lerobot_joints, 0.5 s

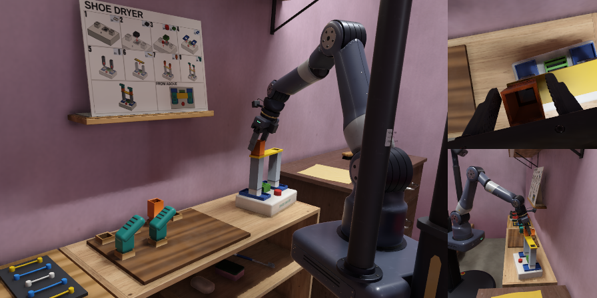R joints 0 35 78 13 51 -38, 609 40 970, 30 18 -94, 52 -86 0, 60. Torso joints 464. Base. Camera -557 691 1227, 89 -40 -20, -40 -92 5
{"j1.pos": 0.1, "j2.pos": 34.7, "j3.pos": 77.7, "j4.pos": 13.4, "j5.pos": 50.9, "j6.pos": -38.2, "grip.pos": 55, "t1.pos": 464.5, "forward.pos": 0.0, "left.pos": 0.0, "turn_left.pos": 0.0}

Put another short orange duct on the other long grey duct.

{"j1.pos": 0.1, "j2.pos": 33.8, "j3.pos": 76.9, "j4.pos": 13.2, "j5.pos": 52.5, "j6.pos": -37.8, "grip.pos": 57, "t1.pos": 464.6, "forward.pos": 0.0, "left.pos": 0.0, "turn_left.pos": 0.0}
